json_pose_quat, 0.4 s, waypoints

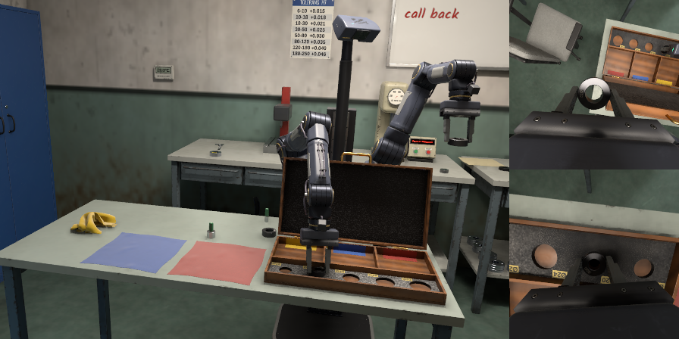R 661 -42 35, 25 5 -97, 20 -98 0, 43. L 402 372 423, 26 2 -97, 9 -100 0, 60. Base. Camera 1861 -28 636, -95 -18 -24, -19 98 3
{"right": {"position": [0.661, -0.042, 0.035], "rotation": [0.012, -0.987, -0.099, -0.129], "gripper": 0.043}, "left": {"position": [0.402, 0.372, 0.423], "rotation": [0.006, -0.990, -0.046, -0.131], "gripper": 0.060}, "base": [0.000, 0.000, 0.000]}

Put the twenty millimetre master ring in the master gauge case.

{"right": {"position": [0.660, -0.042, 0.033], "gripper": 0.033}, "left": {"position": [0.401, 0.372, 0.424], "gripper": 0.050}}
